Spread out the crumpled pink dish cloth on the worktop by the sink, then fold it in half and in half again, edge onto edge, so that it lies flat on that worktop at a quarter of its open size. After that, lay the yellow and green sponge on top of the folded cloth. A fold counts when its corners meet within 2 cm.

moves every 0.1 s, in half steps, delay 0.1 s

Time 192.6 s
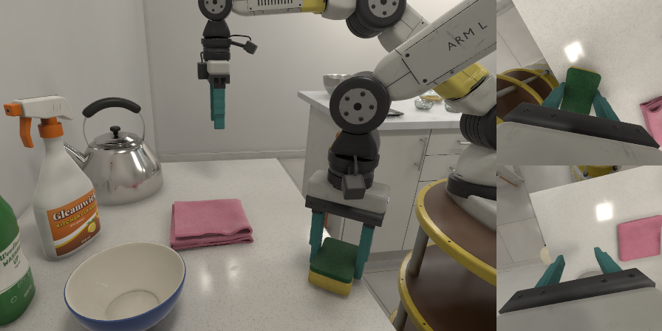C522 R482555449500600500520500402069e571487450 L538589358500600500412500548058e606470332

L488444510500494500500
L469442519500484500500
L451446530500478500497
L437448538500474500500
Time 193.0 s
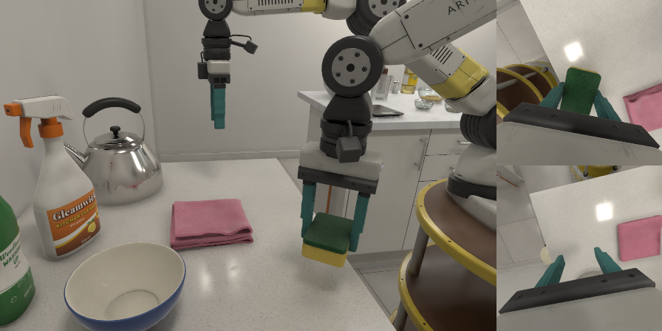C522 R482555449500600500520500402069e571487450 L533577361500600500409500540064e608468334

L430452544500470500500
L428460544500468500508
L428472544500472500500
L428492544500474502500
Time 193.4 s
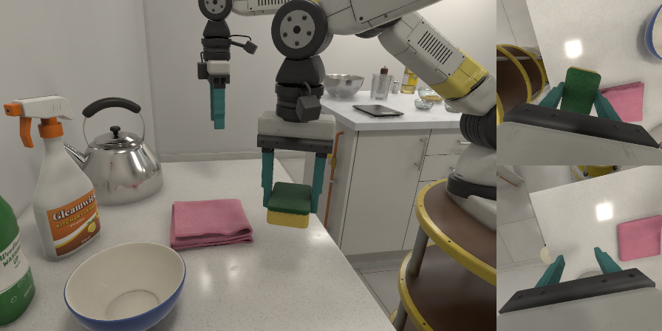C522 R482555449500600500520500402069e571487450 L515567372501600500401501517065e595475343

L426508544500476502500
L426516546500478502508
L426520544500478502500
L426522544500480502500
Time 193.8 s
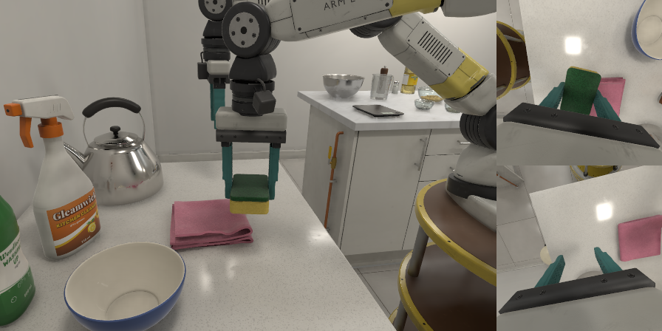C522 R482555449500600500520500402069e571487450 L498570382501600500400501499063e581489354

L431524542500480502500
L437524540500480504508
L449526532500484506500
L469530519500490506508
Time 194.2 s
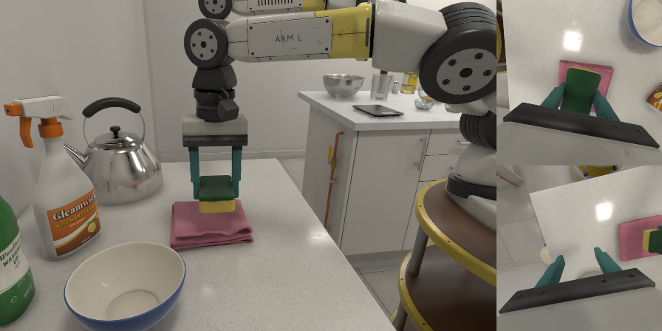C522 R482555449500600500520500402069e571487450 L485575390500600500401500486060e572505365

L486534508
L496534500502500502508
L502532498502500500500
L506522498500500498508
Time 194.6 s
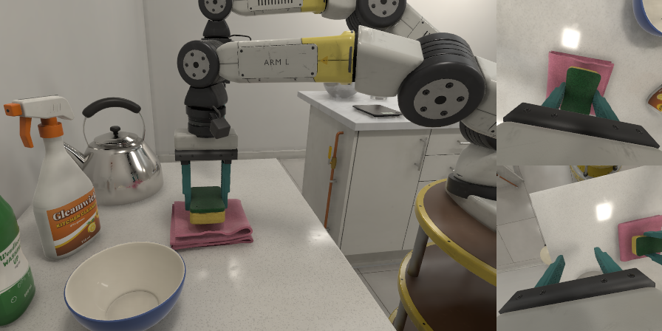C522 R482555449500600500520500402069e571487450 L481583391498600500401498483058e569515369

L506514498
L504506498500500500508
hold
L506498498500500500508
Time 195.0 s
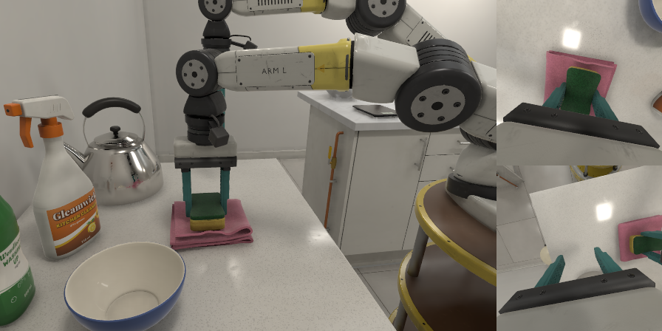C522 R482555449500600500520500402069e571487450 L481585391499600500401499483056e568517369

hold
L504498498500500500524
hold
hold
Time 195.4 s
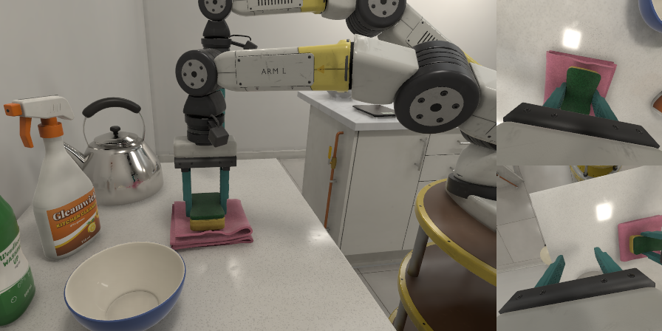C522 R482555449500600500520500402069e571487450 L481585392499600500401499483055e568517370

hold
hold
hold
L506498498500500502506
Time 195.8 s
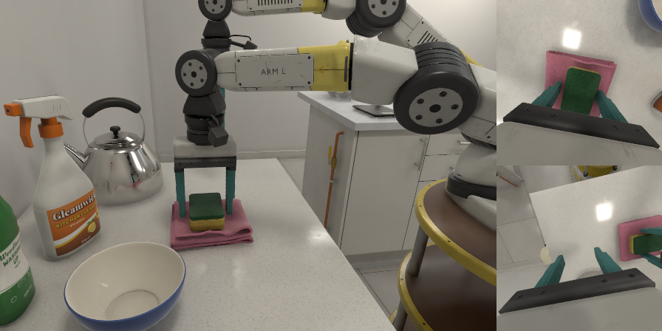C522 R482555449500600500520500402069e571487450 L481585392499600500401499483079e568518370

hold
hold
L504494498
L506484498
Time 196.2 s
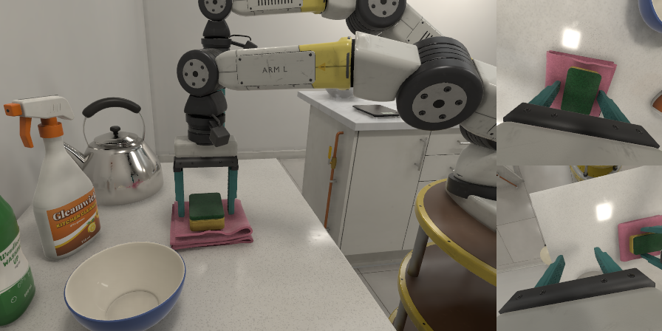C522 R482555449500600500520500402069e571487450 L481585391499600500401499483085e568516369

L506466498502500502500
L508448496
L512436490500500502500
L525436483
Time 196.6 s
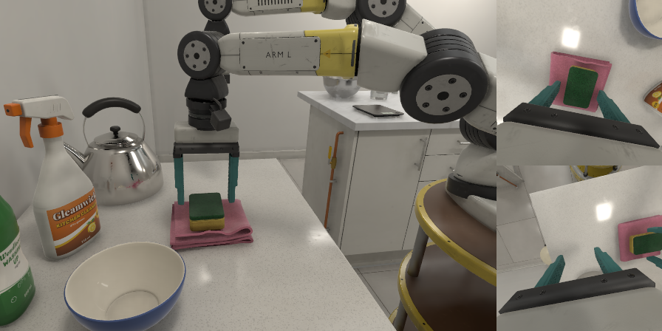C522 R482555449500600500520500402069e571487450 L482577391498600501402498483085e569513369

L543440465500500498500
L558446452500500496500
L568450444
L572454440
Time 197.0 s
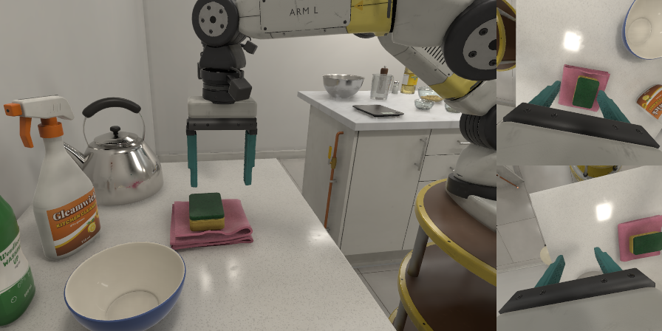C522 R482555449500600500520500402069e571487450 L491564384498600500401499483085e576497361

L574454438
L572456440
L568458442
L560464450
